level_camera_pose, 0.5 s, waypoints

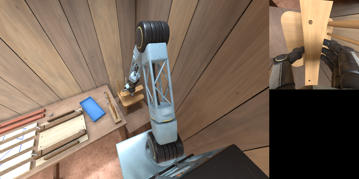R -61 798 706, -18 92 35, -44 -39 81, 49, tips 0 -40 175, 30 32 178, 0 32 178, -30 32 178. Camera 1161, 0 73 68, 100 0 0
R485700426482592535456461581049t500500500i500500500m500500500r500500500

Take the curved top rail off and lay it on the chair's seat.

R488713419496600506452493587034t500523494i500488497m500487497r500489497
